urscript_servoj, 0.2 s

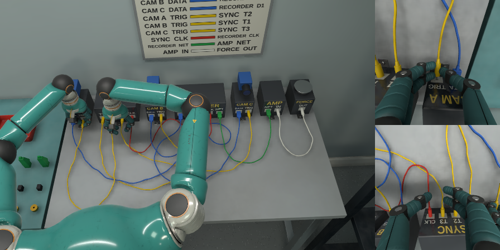R joints 119 51 -75 93 97 -92 -11, 536 -77 871, 0 0 -100, 18 98 0, 21, tips 0 -20 145, 12 19 147, -12 18 146. L joints 110 38 -62 65 79 -95 -50, 639 79 830, 5 0 -100, 16 99 1, 5, tips 0 12 145, 12 -11 146, -12 -11 146. Torso joints 351. Base. Camera -238 -202 1913, 57 -10 -81, -21 -98 -3
servoj([2.0746, 0.8971, -1.3025, 1.6197, 1.6940, -1.5970, -0.2007]) # right
rq_move(213) # right
set_thumb([0.000, -0.020, 0.145]) # right
set_index([0.012, 0.019, 0.147]) # right
set_middle([-0.012, 0.018, 0.146]) # right
servoj([1.9183, 0.6615, -1.0824, 1.1299, 1.3850, -1.6651, -0.8654]) # left
rq_move(244) # left
set_thumb([0.000, 0.012, 0.145]) # left
set_index([0.012, -0.011, 0.146]) # left
set_middle([-0.012, -0.011, 0.146]) # left
set_torso([0.351])
set_base([0.000, 0.000, 0.0000])

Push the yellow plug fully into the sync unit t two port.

servoj([2.0740, 0.8971, -1.3025, 1.6188, 1.6941, -1.5966, -0.2018]) # right
set_thumb([0.000, -0.020, 0.146]) # right
set_index([0.012, 0.018, 0.146]) # right
set_middle([-0.012, 0.019, 0.146]) # right
servoj([1.9226, 0.6515, -1.0832, 1.1083, 1.3832, -1.6620, -0.8766]) # left
rq_move(255) # left
set_thumb([0.000, 0.005, 0.142]) # left
set_index([0.012, -0.005, 0.144]) # left
set_middle([-0.012, -0.006, 0.145]) # left
